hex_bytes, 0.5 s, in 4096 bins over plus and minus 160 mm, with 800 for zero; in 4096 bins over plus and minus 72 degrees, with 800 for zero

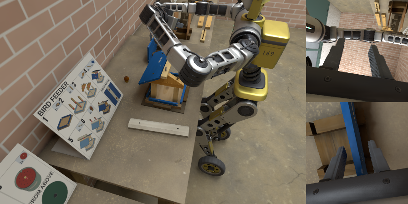R 7 685 1263, -9 94 -33, -96 0 27, 40. L 106 403 888, 58 46 67, -75 -1 66, 44. Base. Camera 794, 0 72 69, 100 0 0

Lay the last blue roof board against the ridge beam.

8027FE8097FC7F9806FA18008008008008008009A5800800800
